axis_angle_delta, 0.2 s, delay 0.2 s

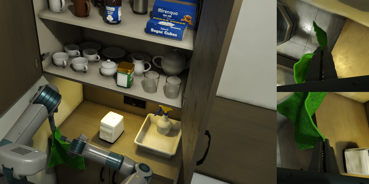R 614 128 120, 60 40 -69, 80 -29 53, 3. L 634 302 168, -2 -6 -100, 86 50 -4, 3. Camera -364 -516 1313, 78 24 -57, 34 -94 7

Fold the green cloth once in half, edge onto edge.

right position: 1.0 -0.7 1.7; rotation: -0.96 -0.16 0.23 10.1; gripper: 0.4
left position: 1.1 3.5 -1.3; rotation: 0.37 -0.08 -0.92 21.2; gripper: 0.4
